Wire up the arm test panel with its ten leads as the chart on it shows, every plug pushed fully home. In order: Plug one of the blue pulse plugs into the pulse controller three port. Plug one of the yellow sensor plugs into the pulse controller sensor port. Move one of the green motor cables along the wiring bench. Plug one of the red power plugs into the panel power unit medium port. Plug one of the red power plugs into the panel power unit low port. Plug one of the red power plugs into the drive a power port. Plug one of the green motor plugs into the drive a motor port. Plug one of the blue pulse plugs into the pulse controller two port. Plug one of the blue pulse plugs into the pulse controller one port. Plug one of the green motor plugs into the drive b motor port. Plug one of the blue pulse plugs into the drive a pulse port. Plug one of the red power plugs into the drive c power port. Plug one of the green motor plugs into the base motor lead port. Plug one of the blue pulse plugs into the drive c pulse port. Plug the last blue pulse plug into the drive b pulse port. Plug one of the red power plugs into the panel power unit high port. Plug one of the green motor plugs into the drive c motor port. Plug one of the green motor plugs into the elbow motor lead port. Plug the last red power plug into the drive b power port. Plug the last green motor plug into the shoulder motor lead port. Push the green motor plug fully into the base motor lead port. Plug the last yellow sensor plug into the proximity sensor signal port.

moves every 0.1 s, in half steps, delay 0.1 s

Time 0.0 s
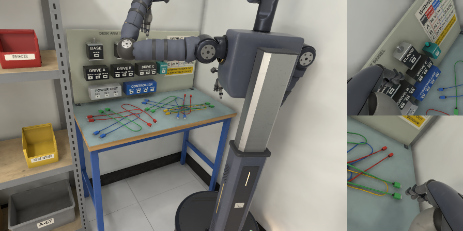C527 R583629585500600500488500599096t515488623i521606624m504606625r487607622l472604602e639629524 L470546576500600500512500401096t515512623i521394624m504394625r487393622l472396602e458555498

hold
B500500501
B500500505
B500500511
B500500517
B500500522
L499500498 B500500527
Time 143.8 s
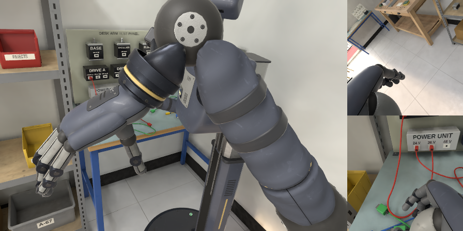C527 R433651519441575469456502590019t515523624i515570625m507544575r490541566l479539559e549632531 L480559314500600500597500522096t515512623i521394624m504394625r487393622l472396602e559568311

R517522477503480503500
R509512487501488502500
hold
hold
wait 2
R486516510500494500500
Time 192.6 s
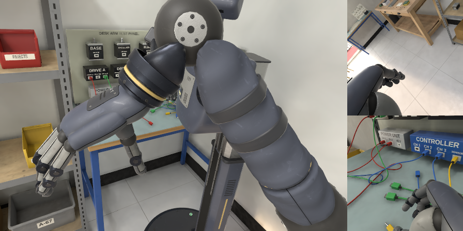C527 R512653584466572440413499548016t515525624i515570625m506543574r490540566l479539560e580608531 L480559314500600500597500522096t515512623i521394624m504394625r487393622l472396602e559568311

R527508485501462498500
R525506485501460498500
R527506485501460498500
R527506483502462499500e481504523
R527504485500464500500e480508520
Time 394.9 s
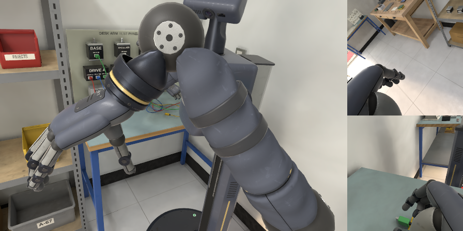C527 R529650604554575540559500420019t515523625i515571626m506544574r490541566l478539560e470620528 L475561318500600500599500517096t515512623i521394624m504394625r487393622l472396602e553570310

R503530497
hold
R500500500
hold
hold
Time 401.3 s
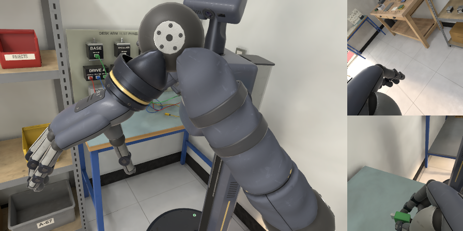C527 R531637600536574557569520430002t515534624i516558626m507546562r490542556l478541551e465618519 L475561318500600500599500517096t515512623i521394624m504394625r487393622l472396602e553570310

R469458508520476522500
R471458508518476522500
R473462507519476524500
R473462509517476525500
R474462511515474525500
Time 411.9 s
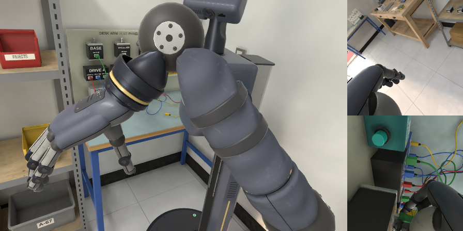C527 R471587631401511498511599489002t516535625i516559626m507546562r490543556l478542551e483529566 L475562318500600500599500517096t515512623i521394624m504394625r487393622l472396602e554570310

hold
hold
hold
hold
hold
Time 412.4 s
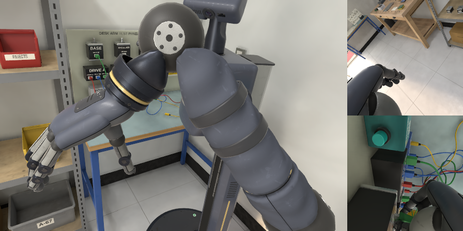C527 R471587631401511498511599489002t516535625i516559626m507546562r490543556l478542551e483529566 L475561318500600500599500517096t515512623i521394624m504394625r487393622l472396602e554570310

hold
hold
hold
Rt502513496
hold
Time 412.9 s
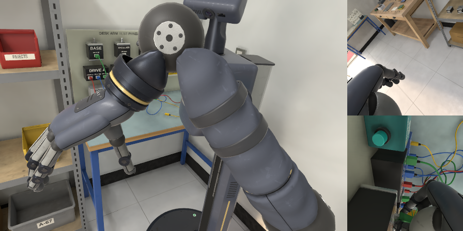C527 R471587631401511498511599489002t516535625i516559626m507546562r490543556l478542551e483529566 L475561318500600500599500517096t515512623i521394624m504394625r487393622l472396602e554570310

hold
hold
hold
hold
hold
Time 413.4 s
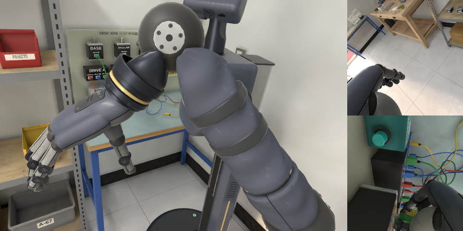C527 R471587631401511498511599489002t516535625i516559626m507546562r490543556l478542551e483529566 L475561318500600500599500517096t515512623i521394624m504394625r487393622l472396602e554570310

hold
hold
hold
hold
hold
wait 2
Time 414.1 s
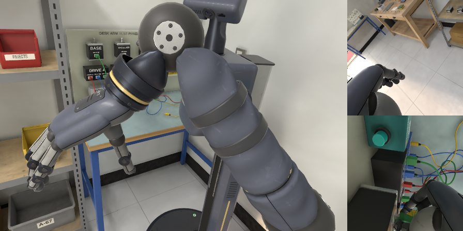C527 R471587631401511498511599489002t516535625i516559626m507546562r490543556l478542551e483530566 L475561318500600500599500517096t515512623i521394624m504394625r487393622l472396602e554570310

hold
hold
hold
hold
hold
hold
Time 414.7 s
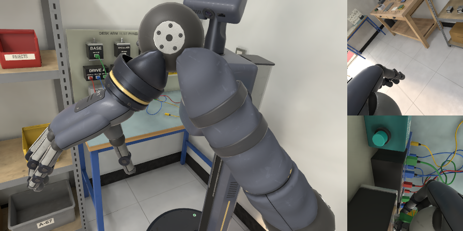C527 R471587631401511498511599489002t516535625i516559626m507546562r490543556l478542551e483529566 L475561318500600500599500517096t515512623i521394624m504394625r487393622l472396602e554570310

hold
hold
hold
hold
hold
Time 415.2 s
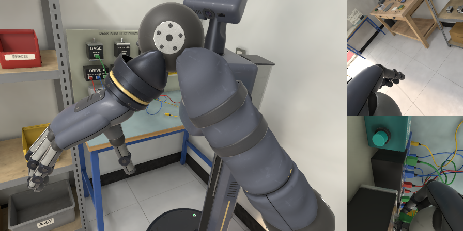C527 R471587631401511498511599489002t516535625i516559626m507546562r490543556l478542551e483529566 L475561318500600500599500517096t515512623i521394624m504394625r487393622l472396602e554570310

hold
hold
Rt501513496
hold
hold
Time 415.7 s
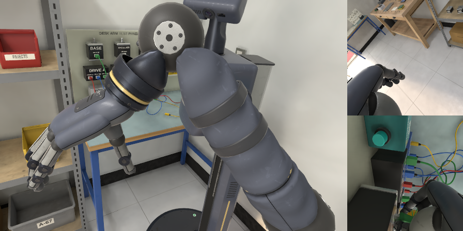C527 R471587631401511498511599489002t516535625i516559626m507546562r490543556l478542551e483530566 L475561318500600500599500517096t515512623i521394624m504394625r487393622l472396602e554570310

R506500490
R510500483
R509500487
hold
R500500500
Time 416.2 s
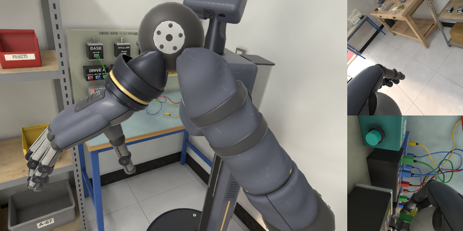C527 R473587628401511498511599489002t515535625i516559626m507546562r490543556l478542551e483529565 L475562318500600500599500517096t515512623i521394624m504394625r487393622l472396602e554570310

hold
hold
hold
hold
hold
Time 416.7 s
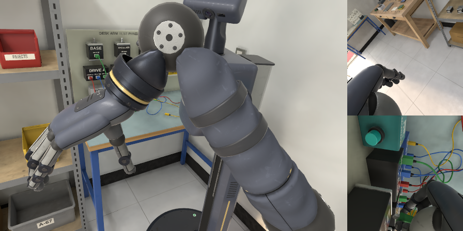C527 R473587629401511498511599489002t515535625i516559626m507546562r490543556l478542551e483529565 L475561318500600500599500517096t515512623i521394624m504394625r487393622l472396602e554570310

hold
hold
hold
hold
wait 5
R498500501496496501500
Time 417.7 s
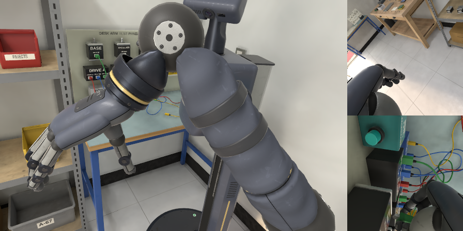C527 R473587629401511498511599489002t515535625i516559626m507546562r490543556l478542551e483529565 L475561318500600500599500517096t515512623i521394624m504394625r487393622l472396602e554570310

R495500503493488504500e521506517
R493500506489484505500e535504524
R494500508489484505500e537506523
R496500507493488504500e525510518
R496500507497494503500
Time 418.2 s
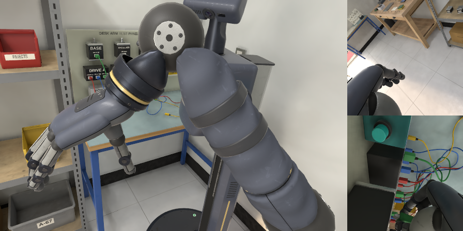C527 R471587630401507485509598482002t515535625i516559626m507546562r490543556l478542551e490531570 L476561318500600500599500517096t515512623i521394624m504394625r487393622l472396602e554570310

R497500505
R499500502
R499500502
R498500501
R496500501
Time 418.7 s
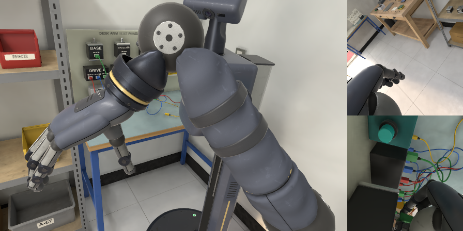C527 R471587630401506485509598482002t515535625i516559626m507546562r490543556l478542551e490532571 L476561318500600500599500517096t515512623i521394624m504394625r487393622l472396602e554570310

R497500503
hold
R499500504
R500500506
R500500508
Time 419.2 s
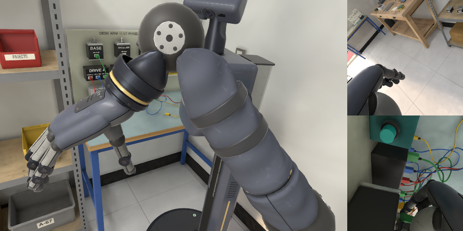C527 R470587631401506485509598482002t514535624i516559626m507546562r490543556l478542551e491532571 L476562318500600500599500517096t515512623i521394624m504394625r487393622l472396602e554570310

R500500500
R499500498
Rt504513496
hold
hold
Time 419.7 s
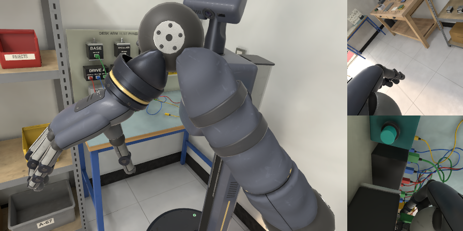C527 R470587631401506485509598482002t514535624i516559626m507546562r490543556l478542551e491532571 L475561318500600500599500517096t515512623i521394624m504394625r487393622l472396602e554570310

hold
hold
hold
hold
hold
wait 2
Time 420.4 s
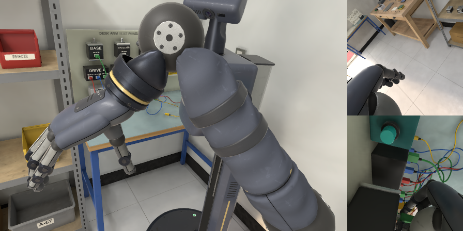C527 R470587631401506485509598482002t514535624i516559626m507546562r490543556l478542551e491532571 L475561318500600500599500517096t515512623i521394624m504394625r487393622l472396602e554570310

hold
hold
hold
hold
Rt505513496
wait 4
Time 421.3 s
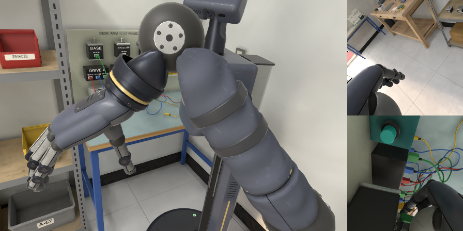C527 R470587631401506485509598482002t516535625i516559626m507546562r490543556l478542551e491532571 L475561318500600500599500517096t515512623i521394624m504394625r487393622l472396602e554570310

hold
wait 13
Rt502513496
hold
hold
hold
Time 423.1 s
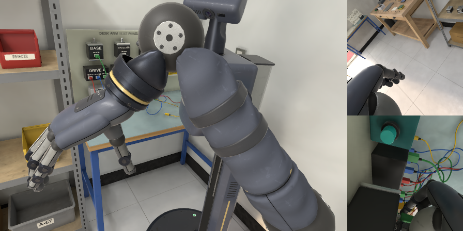C527 R470587631401506485509598482002t515535625i516559626m507546562r490543556l478542551e491532571 L475561318500600500599500517096t515512623i521394624m504394625r487393622l472396602e554570310

hold
hold
hold
hold
hold
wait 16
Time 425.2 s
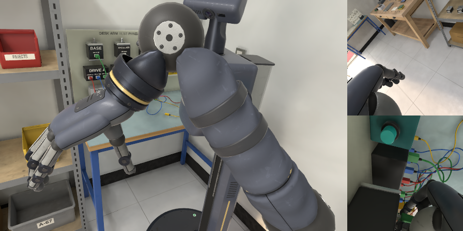C527 R470587631401506485509598482002t515535625i516559626m507546562r490543556l478542551e491532571 L475561318500600500599500517096t515512623i521394624m504394625r487393622l472396602e554570310

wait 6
Rt503515495i503483494
R502498501t503517494i503481493
R503498503
R503498503t504517494
R501498504
hold
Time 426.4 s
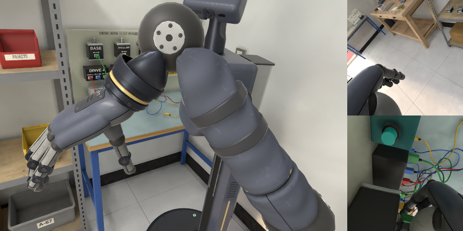C527 R471587632401506485509598482002t515535624i516559626m507545562r490543556l478542551e491532572 L475561318500600500599500517096t515512623i521394624m504394625r487393622l472396602e554570310

R499498504
R497498505
hold
R495500505
hold
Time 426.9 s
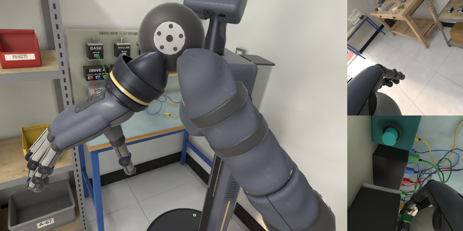C527 R471587632401506485509598482001t515536624i515559626m507545562r490543556l478542551e491533572 L476562318500600500599500517096t515512623i521394624m504394625r487393622l472396602e554570310

hold
hold
R498500501
R499500498
R497500497
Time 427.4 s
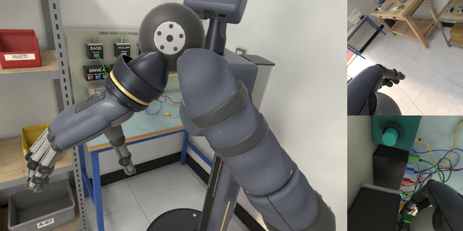C527 R471587632401506485509598482001t515536624i515559626m507545562r490543556l478542551e491532572 L476561318500600500599500517096t515512623i521394624m504394625r487393622l472396602e554570310

R495502495
R495502495
R497500497
R498500499
hold
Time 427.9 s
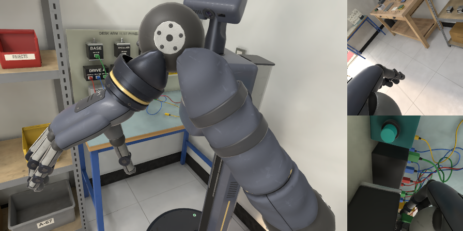C527 R470587631401506485509598482002t516535624i516558626m507545562r490543556l478542551e490532571 L476561318500600500599500517096t515512623i521394624m504394625r487393622l472396602e554570310

R498500501
R497500503
hold
R499502502
R499502502
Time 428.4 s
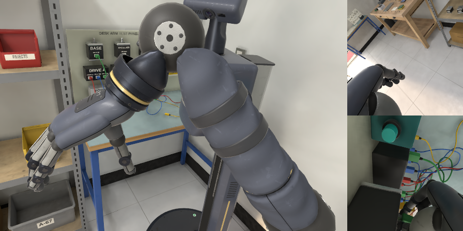C527 R470587631401506485509598482002t515535624i516558626m507545562r490543556l478542551e490532571 L476561318500600500599500517096t515512623i521394624m504394625r487393622l472396602e554570310

hold
hold
hold
hold
hold
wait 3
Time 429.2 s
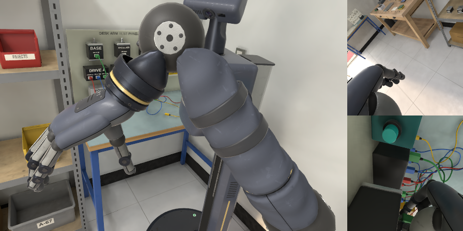C527 R470588631401506485509598482002t515535624i516558626m507545562r490543556l478542551e490532571 L476561318500600500599500517096t515512623i521394624m504394625r487393622l472396602e554570310

hold
hold
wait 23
Rt506517494
hold
hold
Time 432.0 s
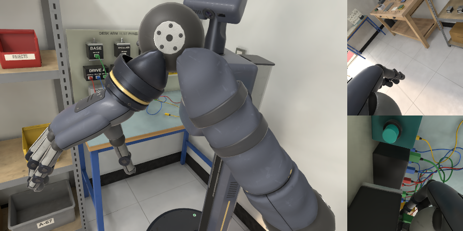C527 R470588631401506485509598482002t515535624i516558626m507545562r490543556l478542551e490532571 L476561318500600500599500517096t515512623i521394624m504394625r487393622l472396602e554570310

hold
hold
hold
hold
hold
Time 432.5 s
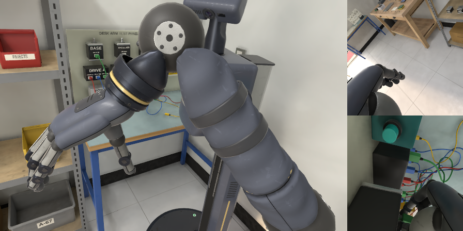C527 R470587631401506485509598482002t516535624i516558626m507545562r490543556l478542551e490532571 L476561318500600500599500517096t515512623i521394624m504394625r487393622l472396602e554570310

hold
hold
hold
hold
hold
Rt503517494
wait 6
R501500498
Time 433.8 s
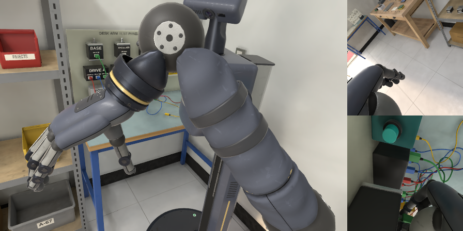C527 R470588631401506485509598482002t515534624i516558626m507545562r490543556l478542551e490532571 L476561318500600500599500517096t515512623i521394624m504394625r487393622l472396602e554570310

R502502493
R505502488t504516495i503483493
R510500483
R522500472502506499500
R531504459506512500500t502515495i503485494
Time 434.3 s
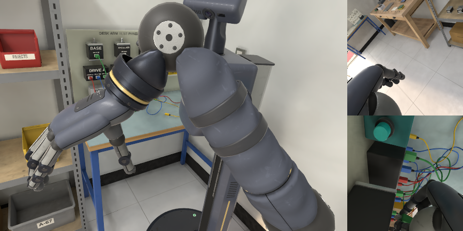C527 R472588627401506487508598482002t517534625i516557625m507545562r490543556l478542551e488530569 L475561318500600500599500517096t515512623i521394624m504394625r487393622l472396602e554570310

R541508450510520497500
R550510446511528493500
R551512450510534491500
R546514455510534491500t501515495
R544522462510534491500e480480470
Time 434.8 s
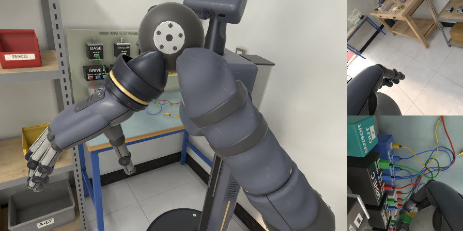C527 R485591615402511514510599490003t517534625i517557626m507545562r490543556l478542551e481523560 L475562318500600500599500517096t515512623i521394624m504394625r487393622l472396602e554570310

R541530467510534489500
R539538473509534487500
R536544478509534485500
R535552483509534485500
R535554485506534484500
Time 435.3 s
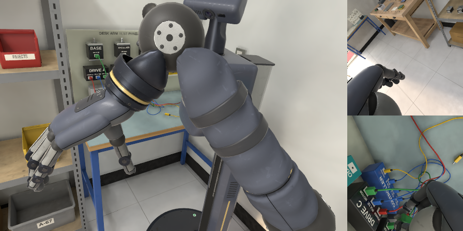C527 R496602610413519546519598495003t517534625i517557626m507545562r490543556l478542551e476522555 L475561318500600500599500517096t515512623i521394624m504394625r487393622l472396602e554570310

R536554487506534484500
R534554487506532484500
R534556487504532483500
R534558489502534483500
R536556489500536484500
